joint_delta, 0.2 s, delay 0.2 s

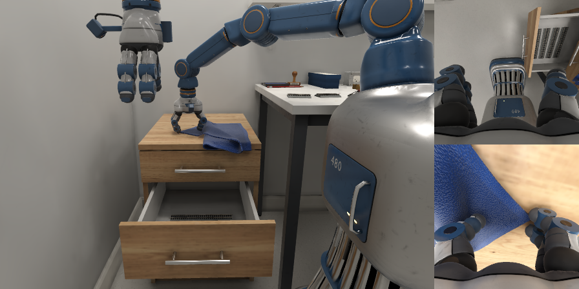R joints 38 70 -3 38 -18 58 -40, 519 -571 314, 1 -7 -100, 99 16 0, 62, tips 0 -43 116, 16 41 118, -15 42 117. L joints -29 52 -14 75 -9 61 115, 543 -6 520, 0 0 -100, 0 -100 0, 115, tips 0 72 116, 15 -71 117, -15 -71 117. Torso joints 26. Camera 436 484 563, -3 -96 -29, -100 3 0

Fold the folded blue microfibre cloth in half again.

R501505500496500499499491t500505500i500495500m500495500 L500500500499500500500500
